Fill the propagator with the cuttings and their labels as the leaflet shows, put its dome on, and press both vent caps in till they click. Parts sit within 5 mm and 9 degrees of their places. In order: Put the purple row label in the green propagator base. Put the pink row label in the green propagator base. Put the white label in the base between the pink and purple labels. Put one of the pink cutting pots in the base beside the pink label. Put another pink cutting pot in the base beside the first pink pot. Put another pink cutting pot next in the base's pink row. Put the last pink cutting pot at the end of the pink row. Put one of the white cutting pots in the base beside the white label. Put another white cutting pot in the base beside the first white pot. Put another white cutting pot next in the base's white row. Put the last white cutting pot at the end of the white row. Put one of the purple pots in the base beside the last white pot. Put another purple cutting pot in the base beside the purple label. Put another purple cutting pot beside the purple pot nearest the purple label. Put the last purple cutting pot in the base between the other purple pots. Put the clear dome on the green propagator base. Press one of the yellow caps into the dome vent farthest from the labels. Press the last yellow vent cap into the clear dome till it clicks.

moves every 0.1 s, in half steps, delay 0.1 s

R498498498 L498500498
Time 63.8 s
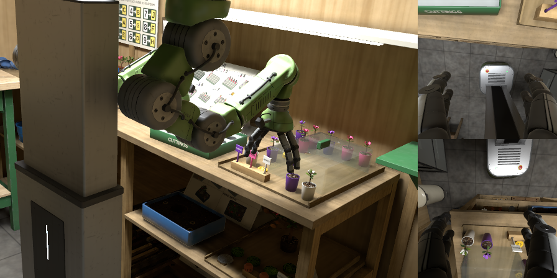C520 R553628560500600500426500567126t518426647i518574647m482574647r482426647e499593510 L478628611502600497576496435126t518574647i518426647m482426647r482574647e420593571

B501503504
B503510514
L498498502 B506521529
B509532543
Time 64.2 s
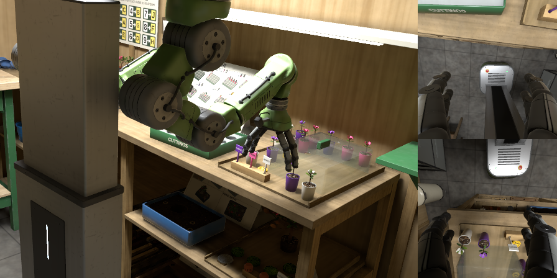C520 R551628564500600501424499565126t518426647i518574647m482574647r482426647e498593512 L475628613502600498578497437126t518574647i518426647m482426647r482574647e419593572

R492498510 B511541556
B513549566
B514554573
B514557577
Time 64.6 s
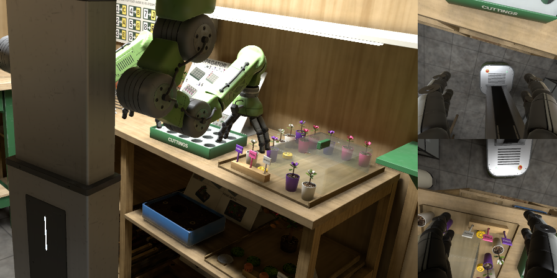C520 R532628597500600500415500552126t518426647i518574647m482574647r482426647e490593534 L448628634503600498587497451126t518574647i518426647m482426647r482574647e402593581

B514557578
B514555575
L498498494 B513551570
B511545562
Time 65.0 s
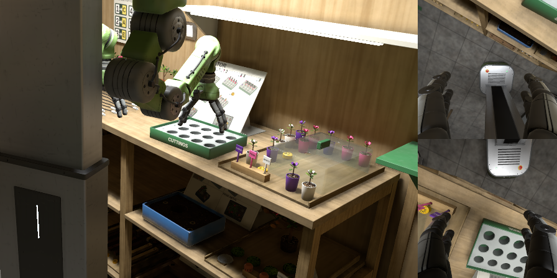C520 R499628633500600500405500532126t518426647i518574647m482574647r482426647e472593563 L409628651503600498596496471126t518574647i518426647m482426647r482574647e376593590

B510537551
B508527538
B505517523
hold
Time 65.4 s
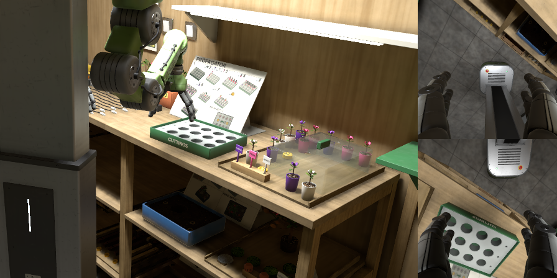C520 R474627652501600500402501519126t518426647i518574647m482574647r482426647e456593581 L383628657504600499599496484126t518574647i518426647m482426647r482574647e357593593

hold
hold
hold
hold
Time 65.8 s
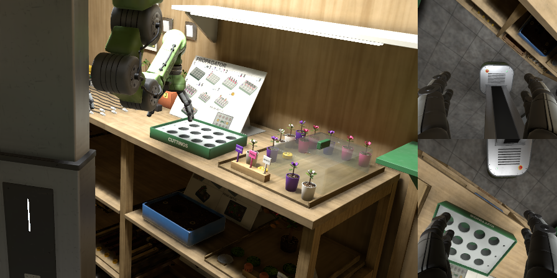C520 R475628652500600500402500518126t518426647i518574647m482574647r482426647e454593582 L384627657503600499599497484126t518574647i518426647m482426647r482574647e355593593

hold
hold
hold
hold
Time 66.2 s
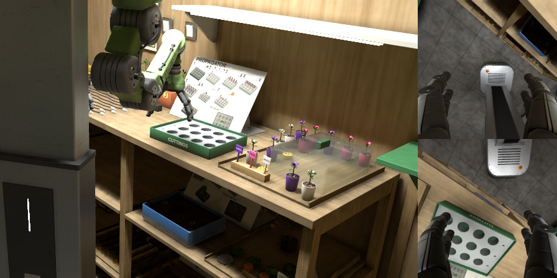C520 R474628653500600500402500518126t518426647i518574647m482574647r482426647e454593582 L383628658504600499599496485126t518574647i518426647m482426647r482574647e355593593

R508500506500496500500t500501500i500499500m500499500r500501500
R514500516500492500500t500505502i500493503m500493503r500507503
R522500530500488500500t500517505i500474506m500474506r500526506
R530500538500484500500t500504499i500497499m500497499r500503499
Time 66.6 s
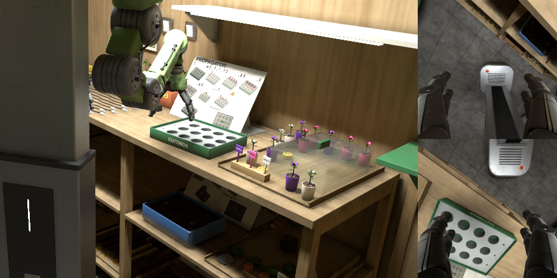C520 R476628655500600500401500515124t518430648i518569648m482570648r482431648e455593584 L383628657503600499599497484126t518574647i518426647m482426647r482574647e355593593

R546500544502480500500r500496497
R560500543502476500500t500497497i500506496m500506496r500494496
R572500527502474498500t500502499
R578498507502474498500t500507500i500495499m500495499r500504499
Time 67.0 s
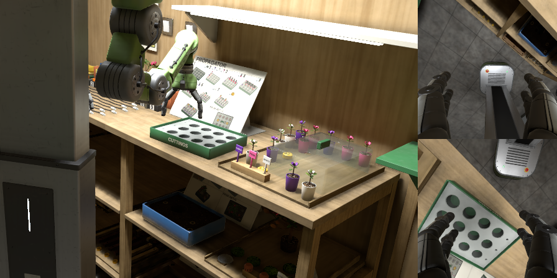C520 R486628664499600500400499500115t518434647i518565647m482565647r482435647e459592594 L383628657503600499599496484126t518574647i518426647m482426647r482574647e355593593

R576500483502474500500t500507500i500491500m500491500r500509500
R570500469502474500500t500507500i500494500m500494500r500506500
R564500455502474498500t500508500i500495500m500495500r500509500
R561500447500474498500t500507500i500494500m500494500e510504480
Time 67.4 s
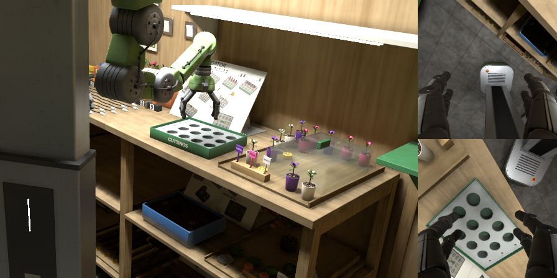C520 R501629661499600500402499481099t518443647i518557647m482557647r482443647e464590597 L383628657503600499599496485126t518574647i518426647m482426647r482574647e355593593

R557502441500474498500t500506500i500490500m500490500r500510500e508510480
R555504439500476498500t500506500i500489500m500489500r500506500e506510478
R551504437500476498500t500507500i500490500m500490500r500504500e506506478
R549502436498474500500t500507500i500494500m500494500r500506500e504504480
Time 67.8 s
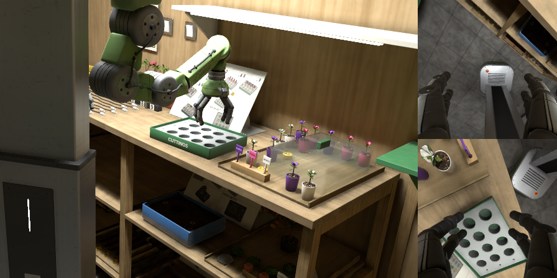C520 R513629649499600501407500463079t518451647i518547647m482547647r482452647e466591592 L383628657503600499599496485126t518574647i518426647m482426647r482574647e355593593

R547502434498474500500t500506500i500495500m500495500r500511500e504502480
R547502432500474498500t500506500i500493500m500493500r500512500e504502480
R545504430500474498500t500507500i500495500m500495500r500510500e504504482
R541504432498474500500t500511500i500493500m500493500r500505500e506506484
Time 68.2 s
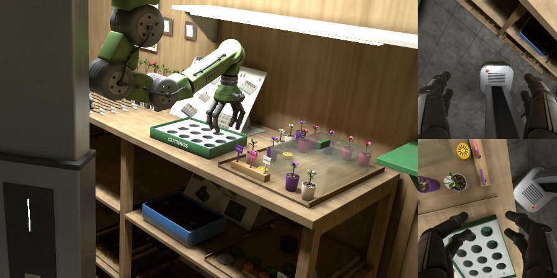C520 R523630635499600501416500446064t518460647i518539647m482539647r482463647e467592588 L383628657503600499599496485126t518574647i518426647m482426647r482574647e355593593

R535504440498478500500t500506500r500505500e506502488
R531502448500482498500t500505500i500495500m500495500r500505500e504500488
R522502460500486498500t500505500i500495500m500495500r500506500e502500492
R516500472498490498500i500495500m500495500
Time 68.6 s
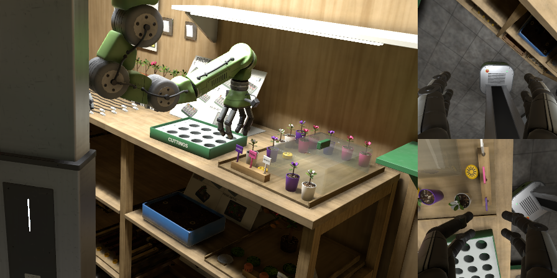C520 R530631623499600501425500434049t518468647i518533647m482533647r482469647e468592585 L383628657503600499599497485126t518574647i518426647m482426647r482574647e355593593

R508500486t500506499i500492498m500492498r500509498
R502498496500498500500t500513496i500481495m500481495r500519494
Rt500499500i500499500m500499500r500499500
R498498498
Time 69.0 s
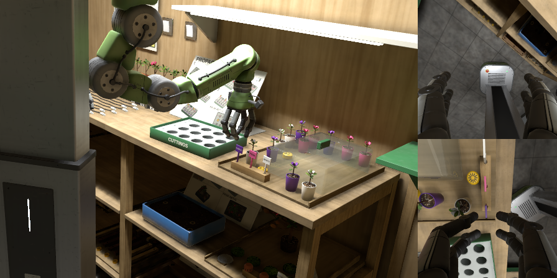C520 R531631621499600500427500432025t518479645i518520644m482520644r482483644e469592584 L383628657503600499599497485126t518574647i518426647m482426647r482574647e355593593

Rt500493502
hold
hold
Rr500499500
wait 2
R500502498t500502500i500499500m500499500r500501500
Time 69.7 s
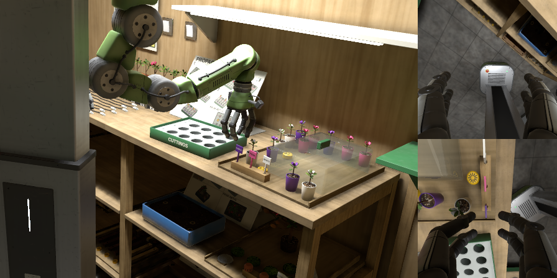C520 R531631621499600500427500432039t518472647i518527646m482527646r482472646e469592584 L383628657503600499599497485126t518574647i518426647m482426647r482574647e355593593

R500506496t500505499i500494499m500494499r500507499
R502510496t500516495i500478493m500478493r500522493
R504514494t500504500i500497500m500497500r500503500
R508520494t500502502i500499502m500499502r500501502
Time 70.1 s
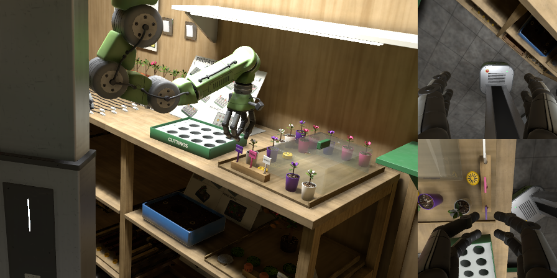C520 R532633621499600500427500432017t518483644i518515643m482515643r482485643e469593584 L383628657503600499599497485126t518574647i518426647m482426647r482574647e355593593

R508526492t500499502i500503503m500503503r500497503
R506528494t500502500i500497500m500497500r500504500
R502526496500500498500t500513495i500481493m500481493r500520493
R500522496t500502499i500497499m500497499r500503499
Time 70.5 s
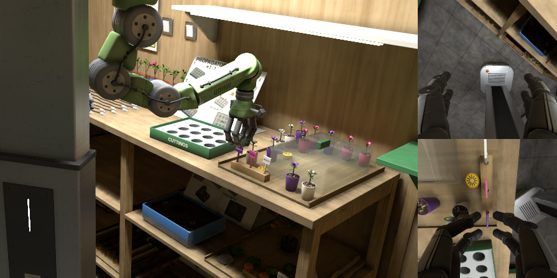C520 R534639620499600500427499432018t518483646i518516646m482516646r482484646e469596584 L383628657503600499599497485126t518574647i518426647m482426647r482574647e355593593

R498518498t500509497i500488496m500488496r500512496
R498514498t500494503i500509504m500509504r500490504
R498510500
Rt500493503i500510504
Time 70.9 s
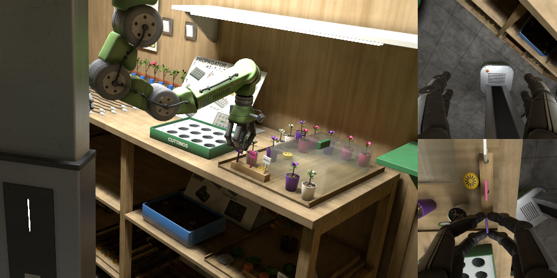C520 R534643619500600500427500432008t518487645i518511645m482511645r482489645e469599584 L383628657503600499599497485126t518574647i518426647m482426647r482574647e355593593

Rt500498501i500504501
hold
R498500498
hold
R500498496504500502500
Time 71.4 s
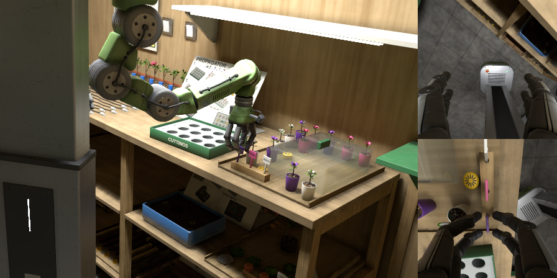C520 R534643620500600500427500432018t518483647i518517647m482517647r482483647e469600584 L383628657503600499599497485126t518574647i518426647m482426647r482574647e355593593

R500496496506500504500
R502498494508500508500
R504498494510500510500
R504498494510500510500
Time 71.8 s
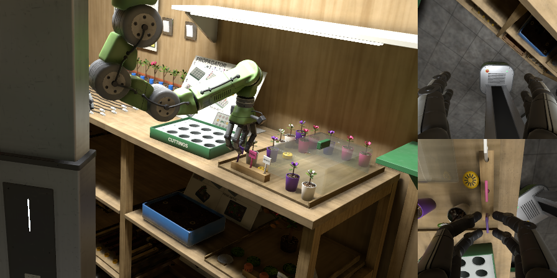C520 R534643619497600503427500432018t518483647i518517647m482517647r482483647e470599584 L383628657503600499599497485126t518574647i518426647m482426647r482574647e355593593

R502498496508500506500
R500498498504500504500
R498498498
hold
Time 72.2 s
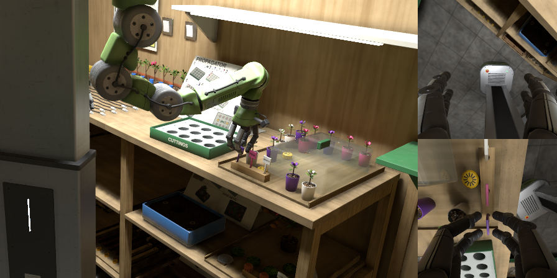C520 R535643619491599509427500432018t518483647i518517647m482517647r482483647e472599583 L383628657503600499599497485126t518574647i518426647m482426647r482574647e355593593

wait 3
R498498498
R496498498
hold
hold
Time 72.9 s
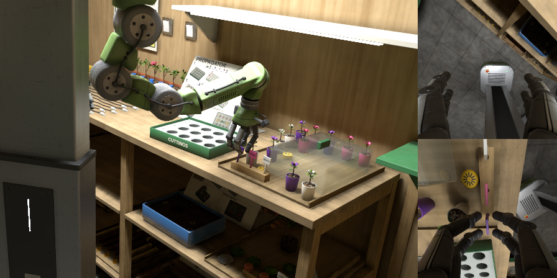C520 R534643619491599509427499432018t518483647i518517647m482517647r482483647e472598583 L383628657503600499599497485126t518574647i518426647m482426647r482574647e355593593

hold
Rt500506500i500495500m500495500r500505500
hold
Rt500506500i500495500m500495500r500506500
Rt500506500i500495500m500495500r500506500
Rt500506500i500495500m500495500r500506500
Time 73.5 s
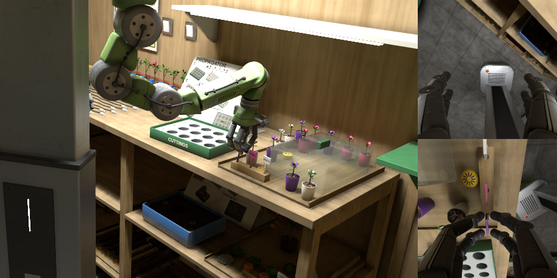C520 R534643619491599509427499432008t518489647i518512647m482512647r482488647e472598583 L383628657503600499599497485126t518574647i518426647m482426647r482574647e355593593

Rt500506500i500495500m500495500r500506500
Rt500501500i500499500m500495500r500505500
Rt500506497i500491496m500493497r500507496
Rt500511494i500483492m500486493r500514492
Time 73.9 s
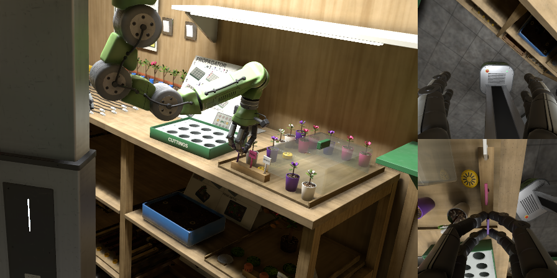C520 R534642619491599509427500432001t518493648i518510648m482508647r482493647e472598583 L383628657503600499599497485126t518574647i518426647m482426647r482574647e355593593

Rt500513493i500481490m500485491r500515491
Rt500512494i500483492m500484492r500515492
Rm500485492
hold
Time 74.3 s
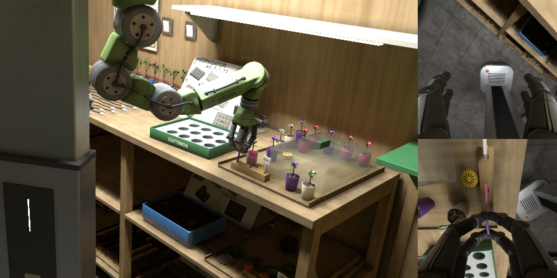C520 R534643619491599509427499432000t519496646i518507646m482505645r482497645e472598583 L383628657503600499599497485126t518574647i518426647m482426647r482574647e355593593

R498498498
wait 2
Rt499510495i500486493m500487493r500512494
Rt499501498i500495497m500497497r500502498
Rt499491500i500506500m500508500r500490501
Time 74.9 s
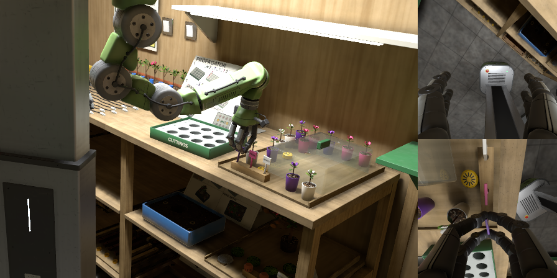C520 R534643619491599509427499432000t519495646i518507646m482505645r482497645e472598583 L383628657503600499599497485126t518574647i518426647m482426647r482574647e355593593

Rt499488501i500510501m500512502r500486502
Rm500511502r500488502
Ri500506501
Rm500502500
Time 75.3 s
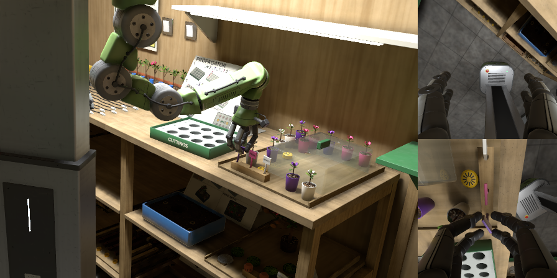C520 R534642619491599509427499432015t518484647i518515647m482516647r482484647e472598583 L383628657503600499599497485126t518574647i518426647m482426647r482574647e355593593

hold
R498498500i500501500
R496498502
R494498504
R490496508
